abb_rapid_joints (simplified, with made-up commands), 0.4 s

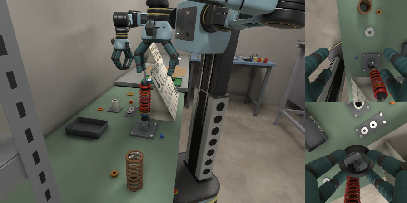R joints 88 37 -91 112 -92 89 47, 415 -91 317, 0 -1 -100, -88 -48 0, 29, tips 20 -21 129, 19 24 130, -19 24 130, -19 -22 130. L joints 99 84 -89 123 -83 98 6, 378 340 393, 0 0 -100, 84 -55 0, 77, tips 19 47 131, 19 -47 131, -19 -47 131, -19 47 131. Torso joints 808. Base. Camera 550 828 511, -29 -87 -40, -95 31 3
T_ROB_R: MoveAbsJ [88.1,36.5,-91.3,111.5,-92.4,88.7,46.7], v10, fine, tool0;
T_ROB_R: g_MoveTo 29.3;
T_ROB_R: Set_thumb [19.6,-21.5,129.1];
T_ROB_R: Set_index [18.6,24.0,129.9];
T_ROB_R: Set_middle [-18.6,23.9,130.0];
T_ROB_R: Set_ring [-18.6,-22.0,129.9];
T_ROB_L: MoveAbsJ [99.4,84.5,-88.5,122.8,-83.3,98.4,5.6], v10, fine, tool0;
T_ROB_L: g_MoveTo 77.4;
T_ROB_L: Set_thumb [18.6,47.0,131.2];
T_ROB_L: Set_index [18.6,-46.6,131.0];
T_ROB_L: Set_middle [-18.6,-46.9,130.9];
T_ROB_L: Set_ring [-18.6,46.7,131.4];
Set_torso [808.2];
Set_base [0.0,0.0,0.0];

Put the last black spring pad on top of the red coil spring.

T_ROB_R: MoveAbsJ [93.0,16.7,-88.2,100.2,-86.8,92.0,50.7], v300, fine, tool0;
T_ROB_R: g_MoveTo 14.5;
T_ROB_R: Set_thumb [18.3,-3.5,122.2];
T_ROB_R: Set_index [18.6,-6.7,116.0];
T_ROB_R: Set_middle [-18.6,-6.7,116.0];
T_ROB_R: Set_ring [-18.6,8.0,115.9];
T_ROB_L: MoveAbsJ [101.0,84.5,-90.0,122.8,-83.0,98.4,5.6], v20, fine, tool0;
T_ROB_L: g_MoveTo 77.3;
T_ROB_L: Set_thumb [18.6,46.7,131.1];
T_ROB_L: Set_index [18.6,-46.9,131.0];
T_ROB_L: Set_middle [-18.6,-47.2,130.9];
T_ROB_L: Set_ring [-18.6,47.0,131.4];
Set_torso [807.3];
